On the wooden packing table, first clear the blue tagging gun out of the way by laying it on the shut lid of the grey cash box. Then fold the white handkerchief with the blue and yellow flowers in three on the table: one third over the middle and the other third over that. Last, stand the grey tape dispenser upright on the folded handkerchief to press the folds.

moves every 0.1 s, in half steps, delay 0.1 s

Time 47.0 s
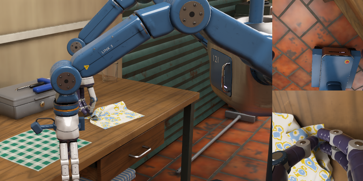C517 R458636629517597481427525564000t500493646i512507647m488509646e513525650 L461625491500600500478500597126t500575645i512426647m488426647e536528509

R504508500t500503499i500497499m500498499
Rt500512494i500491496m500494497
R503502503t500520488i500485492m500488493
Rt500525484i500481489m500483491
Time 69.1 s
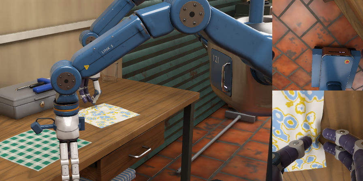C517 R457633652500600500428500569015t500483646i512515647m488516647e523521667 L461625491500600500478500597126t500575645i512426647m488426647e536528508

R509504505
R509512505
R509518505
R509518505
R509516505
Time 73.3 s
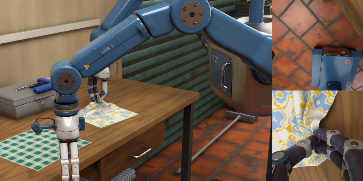C517 R465629645489599510428486568000t500493647i512504648m488504647e528513663 L461625491500600500478500597126t500575645i512426647m488426647e536528508

R533522475500502500500
R525526482497500497500
R520524491496500495500
R514512498
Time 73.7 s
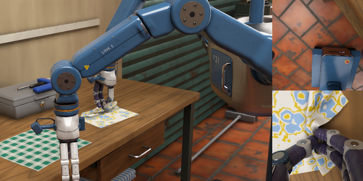C517 R471634639488599511429484568000t500493647i512504648m488504647e526511655 L461625491500600500478500597126t500575645i512426647m488426647e536528508

hold
hold
hold
hold
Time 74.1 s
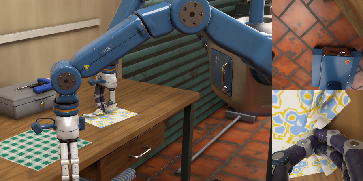C517 R472635638490599510428485568000t500493647i512504648m488504647e525511654 L461625491500600500478500597126t500575645i512426647m488426647e536528509

hold
hold
R504500505
hold
hold
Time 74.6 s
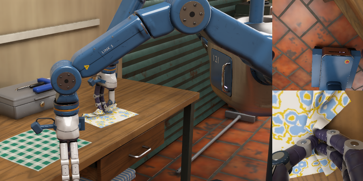C517 R472636638490599510428486568000t500493647i512504648m488504647e525511654 L461625491500600500478500597126t500575645i512426647m488426647e536528509

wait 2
Rt500510495i500492496m500493496
Rt500502497i500500498m500501498
Rt500493499i500508499m500509499
Rt500490499i500511499m500512500
Rt500490500i500511500
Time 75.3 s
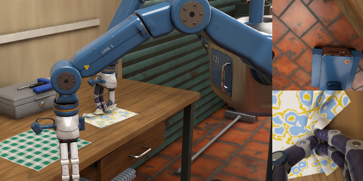C517 R472636638490599510428486568000t500492645i512506647m488506646e525512654 L461625491500600500478500597126t500575645i512426647m488426647e536528509

Rt500495500i500506500
Rm500502500
hold
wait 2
R507484512497500497500
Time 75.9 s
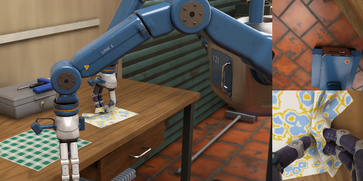C517 R472636638490599510428486568016t500483645i512516647m488516647e525512654 L461625491500600500478500597126t500575645i512426647m488426647e536528509

R506460524491500491500
R509454544486500484500
R516468572482502479500
R522486584482502479500
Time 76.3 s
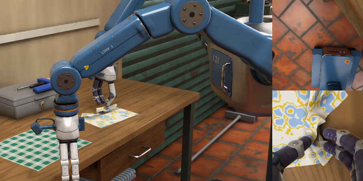C517 R472629642496600504427494569016t500483645i512516646m488516647e530512665 L461625491500600500478500597126t500575645i512426647m488426647e536528508

R524494584485500480500
R522496569488500483500
R520496555492502486500
R517496538496500491500
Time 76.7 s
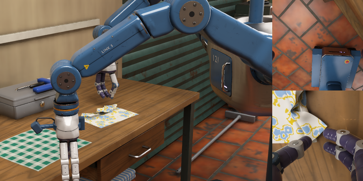C517 R475628656509599490428513568016t500483645i512516646m488516647e538526689 L461625492500600500478500597126t500575645i512426647m488426647e536528508

R514496522499500494500
hold
hold
hold
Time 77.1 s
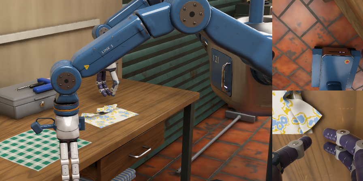C517 R476628661513598488429518568016t500483645i512516646m488516647e539529692 L461625491500600500478500597126t500575645i512426647m488426647e536528508

R507500501508500508500
R503504497514500516500
R500506491520502520500
R500506489522502521500
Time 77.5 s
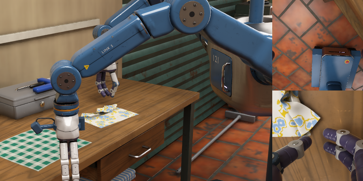C517 R475628660507599493428510568016t500483645i512516647m488516647e539528691 L461625491500600500478500597126t500575645i512426647m488426647e536528509

R500506489520500522500
R500506491518500521500
R502506495514500516500
R502506495512500512500
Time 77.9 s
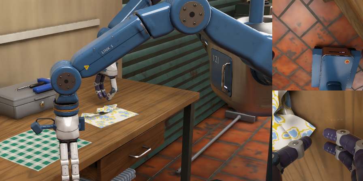C517 R472630657492599509428488569016t500483645i512516646m488516647e537522685 L461625491500600500478500597126t500575645i512426647m488426647e536528509

R504510498509500509500
R506518499505500507500
R508522503
R509522505
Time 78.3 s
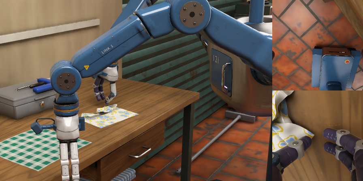C517 R471633655484597516429478567016t500483645i512516646m488516647e533519679 L461625491500600500478500597126t500575645i512426647m488426647e536528509

R510520507
R508518508
R505510517
R503504527
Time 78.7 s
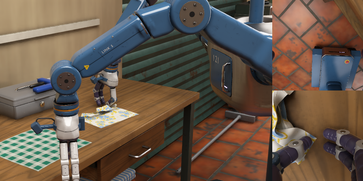C517 R471637655484597516429477567015t500484645i512516646m488516647e530521678 L461625491500600500478500597126t500575645i512426647m488426647e536528509

R500504535
R499502538t500497502
R499502538
R500502535t500496502
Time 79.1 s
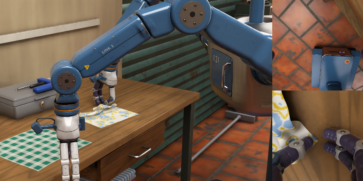C517 R469638660484597516429478567014t500485644i512516646m488516647e533525684 L461625491500600500478500597126t500575645i512426647m488426647e536528508

R501502537t500496502
R501502537t500496502
R501502537
R499502538t500495502
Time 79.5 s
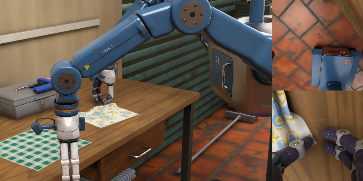C517 R467637666484597515429478567015t500484645i512516646m488516647e535529689 L461625491500600500478500597126t500575645i512426647m488426647e536528508

R501504537
R504504533
R508504523t500496502
R509504516
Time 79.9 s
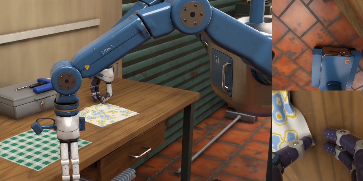C517 R466637671484597515429478567016t500483645i512516646m488516647e538533693 L461625491500600500478500597126t500575645i512426647m488426647e536528508

hold
Rt500496502
R510502509t500492502i500503500m500504500
R507482501499500498500t500491501
R500464491496500495500i500503500m500503500
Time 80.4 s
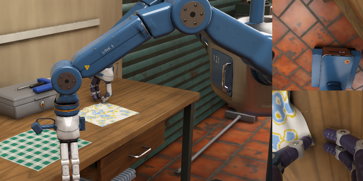C517 R465637672484597516429478567019t500481646i512517646m488518647e538532693 L461625491500600500478500597126t500575645i512426647m488426647e536528509

R485462467491500491500t500498500
R474476441487500486500t500503499
R463488427486498484500t500504499
R459494426485498485500t500503499
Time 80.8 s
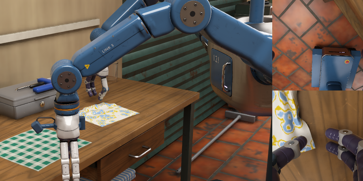C517 R461631665491599510428486568026t500476646i512519647m488520647e531523681 L461625491500600500478500597126t500575645i512426647m488426647e536528509

R461498432486498489500
R467502440489498494500
R471506449
R476510460
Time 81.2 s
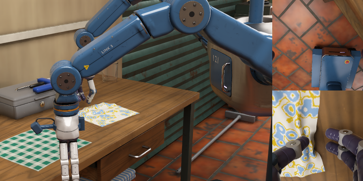C517 R451631649500600502427498568024t500479646i512520647m488520647e519521660 L461625491500600500478500597126t500575645i512426647m488426647e536528509

R483514472
R490514483
R494514492
R499516498
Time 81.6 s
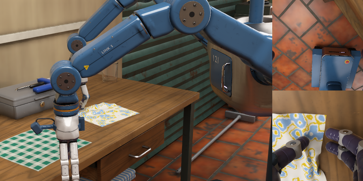C517 R446634642500600501426499568024t500479646i512520647m488520647e514524651 L461625491500600500478500597126t500575645i512426647m488426647e536528509

R503516501
R503514503
R506508504
hold
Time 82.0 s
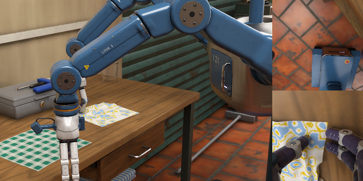C517 R445638641499600500426499568024t500479645i512520647m488520647e512526650 L461625491500600500478500597126t500575645i512426647m488426647e536528509

hold
hold
Rt500504500i500495500m500495500
hold
Rt500505500i500495500m500495500
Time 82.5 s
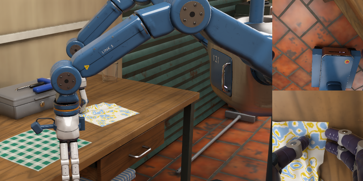C517 R446638641499600500426499568018t500481645i512516647m488517647e512526650 L461625491500600500478500597126t500575645i512426647m488426647e536528509

Rt500505500i500495500m500495500
Ri500495500m500495500
Rt500505500i500495500m500495500
Rt500505500i500495500m500495500
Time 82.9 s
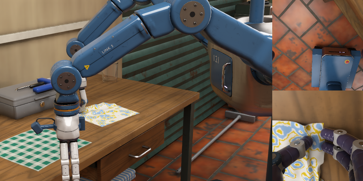C517 R446638641499600500426499568010t500485645i512512647m488512647e512526650 L461625491500600500478500597126t500575645i512426647m488426647e536528509

Rt500505500i500495500m500495500
Rt500505500i500495500m500495500
Rt500505500i500494500m500494500
Rt500505500i500494500m500494500
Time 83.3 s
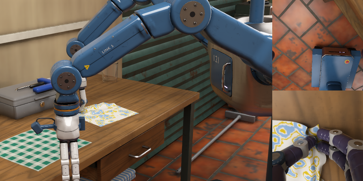C517 R446638641499600500426499568000t500490646i512506647m488506647e512526650 L461625491500600500478500597126t500575645i512426647m488426647e536528509

Rt500506499i500494499m500494499
Rt500506499
Rt500506499
Rt500502499m500498499
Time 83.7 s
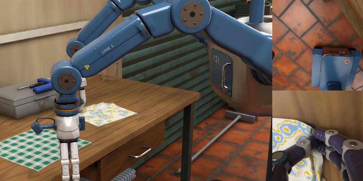C517 R446638641499600500426499568000t500493646i512502647m488503647e512526650 L461625491500600500478500597126t500575645i512426647m488426647e536528509

Rt500506497i500495498m500495498
Rt500509496i500493497m500492497
Rt500510496i500492497
hold
Rm500492496
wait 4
R504490505
R503480503503500501500
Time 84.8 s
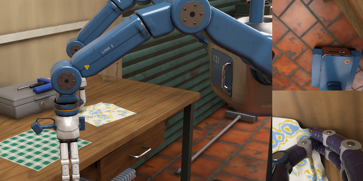C517 R446638641499600500426499568000t500495646i512498646m488501647e512526650 L461625491500600500478500597126t500575645i512426647m488426647e536528509

R504476500503500503500
R504476500504502505500
R505484502
hold
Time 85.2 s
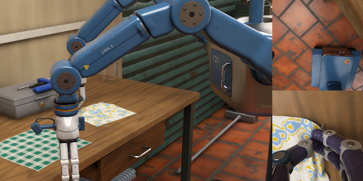C517 R445634641497600502426497568000t500496645i512499646m488500646e514523649 L461625491500600500478500597126t500575645i512426647m488426647e536528508

hold
Rt500499500i500504500m500503500
Ri500505500m500504500
hold
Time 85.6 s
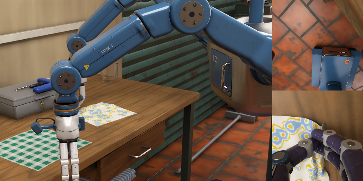C517 R445634641497600502427496568000t500495645i512500646m488500646e514523649 L461625491500600500478500597126t500575645i512426647m488426647e536528509

Rt500501500
Ri500501500m500501500
hold
Rt500499500i500501501
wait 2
Rt500499500i500502500
Rm500501501
hold
Rt500499499i500501500m500501500
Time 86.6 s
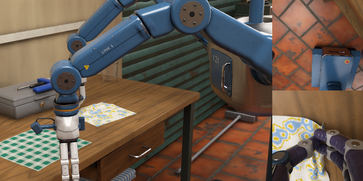C517 R445634641497600502427496568000t500496644i512502645m488503646e514523649 L461625491500600500478500597126t500575645i512426647m488426647e536528508

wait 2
R508496508499500498500
R510496513498500496500t500496500i500506501m500505501
R512498517498500496500t500489502i500512502m500511502
R511498515497500497500t500484502i500516502m500515502
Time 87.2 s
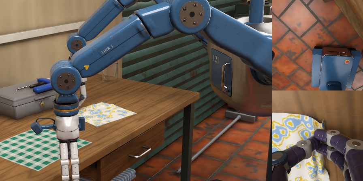C517 R446633642499600501426498568000t500494644i512505646m488505646e514523650 L461625491500600500478500597126t500575645i512426647m488426647e536528508

Rt500488501i500512501m500512501
Rt500494500m500507500
R506498504t500499500i500502500m500502500
hold
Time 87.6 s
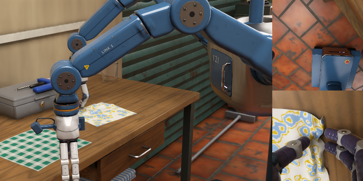C517 R447633643500600500426500567021t500480645i512518647m488518647e514524653 L461625491500600500478500597126t500575645i512426647m488426647e536528508

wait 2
R506496504t500501500i500499500
Rm500499499
hold
R506498504m500499500
hold
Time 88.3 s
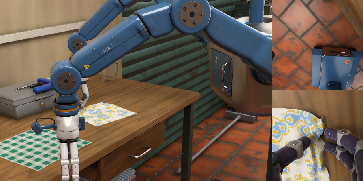C517 R447633643500600500426500568019t500482645i512518647m488517646e515523653 L461625491500600500478500597126t500575645i512426647m488426647e536528508

hold
R504508500
R503520497
R504522498
R504520500
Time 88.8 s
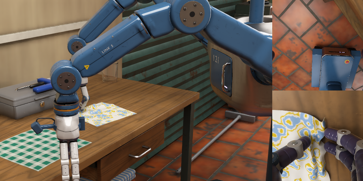C517 R447636642500600500426500568018t500482645i512518647m488517647e513525652 L461625491500600500478500597126t500575645i512426647m488426647e536528508

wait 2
R504500505
Ri500499500
Rt500504501i500494500m500495500
R508500503t500504500
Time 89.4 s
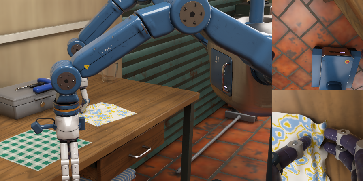C517 R447638642500600500426500568018t500482645i512517647m488516647e512526651 L461625491500600500478500597126t500575645i512426647m488426647e536528509

R509500500t500505500i500494500m500495500
R507502501t500505500i500494500m500494500
R507500501t500505500i500494500m500495500
R509500500t500505500i500494500m500494500
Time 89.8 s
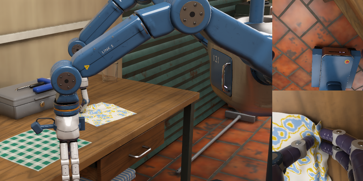C517 R447638642500600500426500568006t500487645i512510647m488511647e513526651 L461625491500600500478500597126t500575645i512426647m488426647e536528509

R509502500t500505500i500494499m500494499
R509502500t500505500i500494499m500494499
R509502500t500503500i500494499m500494499
R507502501t500499500m500493499
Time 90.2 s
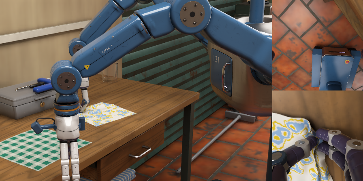C517 R448638641499600500426500567000t500492646i512506647m488507647e513525651 L461625491500600500478500597126t500575645i512426647m488426647e536528509

Rt500504498i500496498m500495498
Rt500508497i500494497m500493497
Rt500511495i500492496m500492496
hold
R506502504
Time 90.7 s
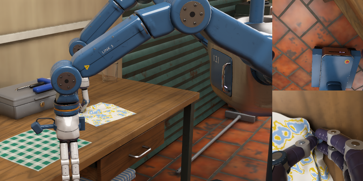C517 R448638641500600500426500567000t500492646i512505647m488506647e513525650 L461625491500600500478500597126t500575645i512426647m488426647e536528509

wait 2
R499490503502506499500
R491476500502510499500
R488470497
R491474495
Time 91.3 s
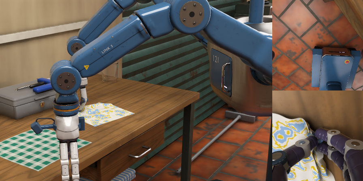C517 R446635640500600500429500570000t500492646i512505647m488505647e513525650 L461625491500600500478500597126t500575645i512426647m488426647e536528508

R497484497
hold
hold
hold
hold
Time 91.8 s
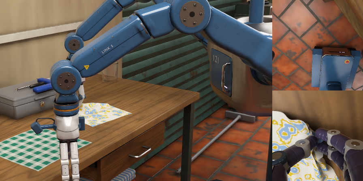C517 R445633639500600500429500570000t500492646i512505647m488505647e513524648 L461625491500600500478500597126t500575645i512426647m488426647e536528509

R519494487506500508500
R534494472514498516500
R539496465515498515500
R537504466511500510500
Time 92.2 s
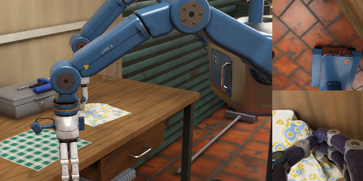C517 R449633635493600507429490569000t500492646i512505647m488505647e516520645 L461625491500600500478500597126t500575645i512426647m488426647e536528509

R532508473508500508500
R526508480505500507500
R517504490
R508500499501500502500
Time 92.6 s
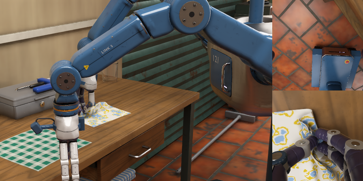C517 R454634629487598512429482568000t500492646i512505647m488505647e518515637 L461625491500600500478500597126t500575645i512426647m488426647e536528509

hold
hold
hold
R508500499511500510500
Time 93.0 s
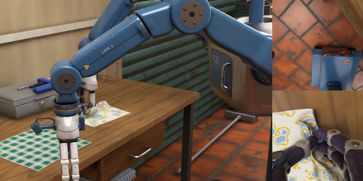C517 R454634629487598512429482568000t500492646i512505647m488505647e518515636 L461625491500600500478500597126t500575645i512426647m488426647e536528509

R513500494520500522500
R515500489525500526500
R513502490524500524500
R511504491520500522500
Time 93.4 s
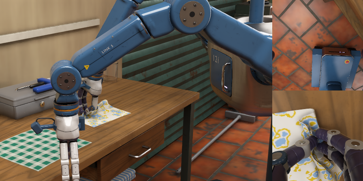C517 R455635627473593526433463564000t500492646i512505647m488505647e520513626 L461625491500600500478500597126t500575645i512426647m488426647e536528509

R510502493515500520500
Rt500510496
hold
R503500503501502502500
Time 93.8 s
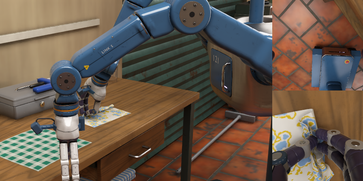C517 R456635626464587534437450560000t500492646i512505647m488505647e523514614 L461625491500600500478500597126t500575645i512426647m488426647e536528509

R503502503
R505500502500500500500
hold
hold
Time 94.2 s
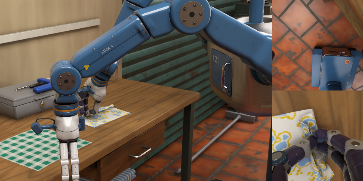C517 R456635626464587535438450560000t500492646i512505647m488505647e523514614 L461625491500600500478500597126t500575645i512426647m488426647e536528509

R513500494499500498500
R520498485
R520496480497500499500
R515496485497500497500
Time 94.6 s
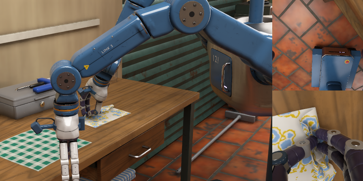C517 R459635623465587534437451561000t500492646i512505647m488505647e525513610 L461625491500600500478500597126t500575645i512426647m488426647e536528509

R510498493
hold
hold
hold
